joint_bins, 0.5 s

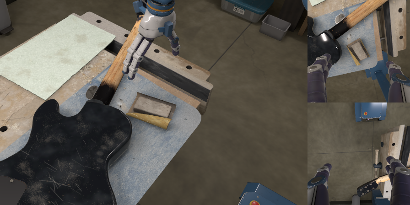R joints 135 0 59 0 -75 -90, 661 -225 215, 0 0 -100, 0 100 0, 126, tips 0 -75 146, 12 74 147, -12 74 147. L joints 137 0 68 0 -67 73, 647 225 184, 1 0 -100, -30 -95 0, 126, tips 0 75 145, 12 -74 147, -12 -74 147. Torso joints 742. Camera 325 786 739, 32 -59 -74, -82 -56 9

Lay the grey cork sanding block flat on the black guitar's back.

129 128 129 128 128 128 255 128 128 128 128 128 128 128 128 128 127 129 151 129 154 57 255 128 128 128 128 128 128 128 128 128 128
